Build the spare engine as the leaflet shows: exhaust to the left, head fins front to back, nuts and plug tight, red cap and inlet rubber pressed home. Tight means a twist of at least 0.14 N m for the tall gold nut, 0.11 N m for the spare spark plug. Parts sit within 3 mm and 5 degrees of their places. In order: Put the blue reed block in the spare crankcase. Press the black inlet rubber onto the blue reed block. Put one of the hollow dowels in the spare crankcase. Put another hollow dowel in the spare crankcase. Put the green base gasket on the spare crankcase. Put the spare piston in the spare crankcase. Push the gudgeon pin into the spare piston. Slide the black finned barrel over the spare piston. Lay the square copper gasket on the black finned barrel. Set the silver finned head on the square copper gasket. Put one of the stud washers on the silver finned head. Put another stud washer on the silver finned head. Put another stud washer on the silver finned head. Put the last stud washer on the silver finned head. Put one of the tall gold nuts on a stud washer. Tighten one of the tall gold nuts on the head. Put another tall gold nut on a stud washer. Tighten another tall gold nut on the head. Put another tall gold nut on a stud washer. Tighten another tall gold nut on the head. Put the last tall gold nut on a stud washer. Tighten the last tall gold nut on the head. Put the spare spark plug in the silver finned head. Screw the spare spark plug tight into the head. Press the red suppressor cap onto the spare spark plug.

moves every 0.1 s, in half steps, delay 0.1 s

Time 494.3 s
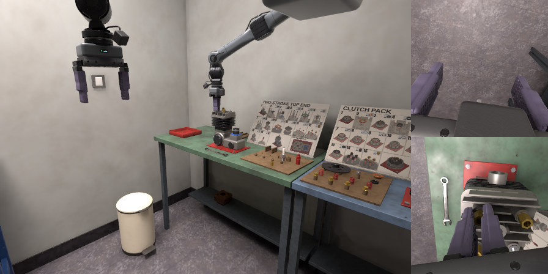C514 R515541583500600500569500572012e566438542 L433508400500600500571500570094e454421334

R500500498500606500500
R500500498498606500500
R498500498498608500500
R499500496500608500500
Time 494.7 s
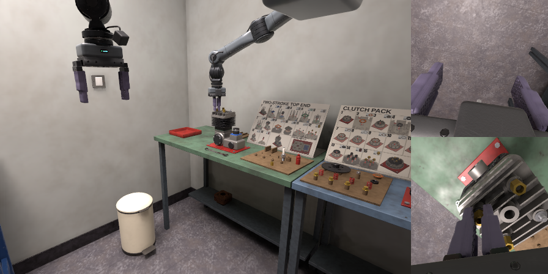C514 R515541583500600500600500498012e566441541 L433508400500600500571500570094e454421334

R499500496500606500500
R498500498500606502500
R498500498500608502500
R498500498498608502500
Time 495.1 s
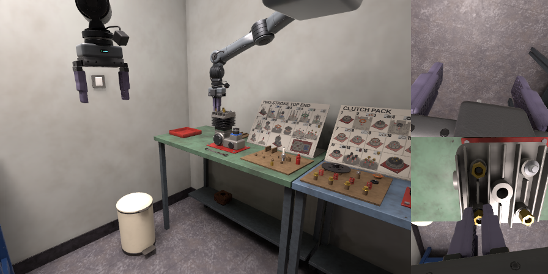C514 R515541583500600500566500425012e568443541 L433508400500600500571500570094e454421334

R498500498498608502500
R498500498500606500500
R498500498500606500500
R498500498500608502500
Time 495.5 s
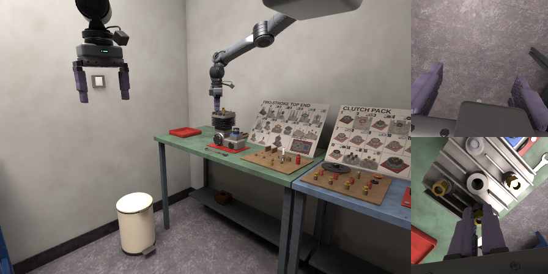C514 R515541583500600500489500401012e568445540 L433508400500600500571500570094e454421334

R498500498500608502500
R498500500498608500500
R498500500498602500500
R498500500500564500500
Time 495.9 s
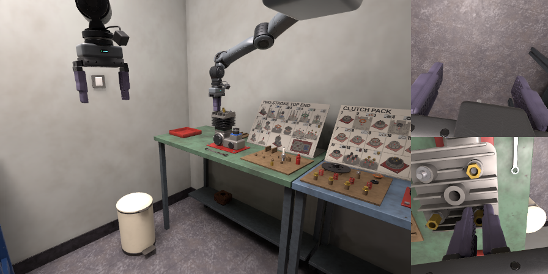C514 R515541583500600500421500439014e569447539 L432508400500600500571500570094e454421333

hold
hold
hold
R498500500500500502515
R498500500500500502505
